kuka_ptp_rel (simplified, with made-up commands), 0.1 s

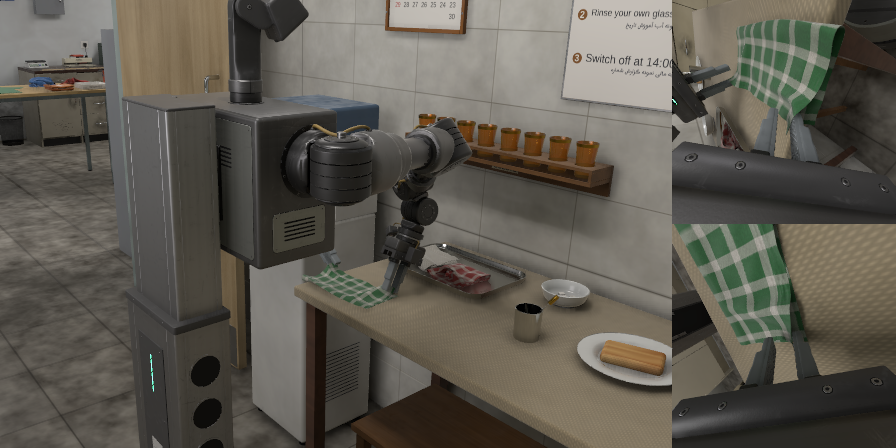R joints 90 -11 -130 64 -58 41 79, 468 1 28, -42 1 -91, 91 -1 -42, 23. L joints 75 54 -116 100 -17 24 -45, 459 216 28, 0 -79 -61, 1 61 -79, 17. Torso joints 699. Base. Camera -636 -1086 689, 61 73 -31, 77 -64 2

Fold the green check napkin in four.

R: PTP_REL {A1 -0.87, A2 -0.55, A3 0.36, A4 -3.01, A5 -2.18, A6 0.59, A7 -2.76}
L: PTP_REL {A1 0.17, A2 0.45, A3 -0.16, A4 -0.19, A5 -0.16, A6 0.55, A7 -0.35}
L: GRIP(20.7)
SET_torso({t1 2.0})
